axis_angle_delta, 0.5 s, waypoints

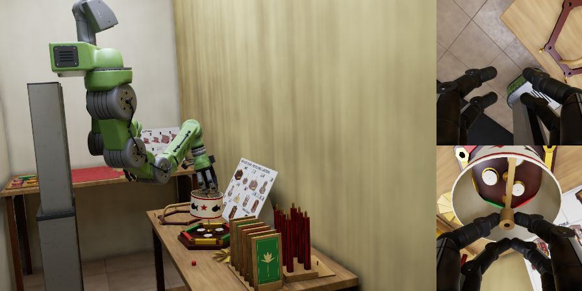R 468 118 214, 22 -12 -97, 49 87 0, 13, tips 19 -17 146, 18 12 147, -18 8 146, -18 -4 146. L 223 592 201, -1 0 -100, 71 -71 0, 30, tips 18 23 147, 18 -23 147, -18 -23 147, -18 23 147. Base. Camera -19 -1559 642, 30 94 -14, 95 -31 -6

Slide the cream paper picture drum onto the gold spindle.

right position: 0.1 -0.1 -1.9; rotation: -0.95 0.03 0.30 0.2; gripper: 0.0; thumb: 0.0 0.4 -0.1; index: 0.0 -0.8 -0.3; middle: 0.0 -0.6 -0.2; ring: 0.0 0.6 -0.3
left position: 0.0 0.0 0.0; gripper: 3.0; thumb: 0.0 0.0 0.0; index: 0.0 0.0 0.0; middle: 0.0 0.0 0.0; ring: 0.0 0.0 0.0
base: 0.0 0.0 0.0
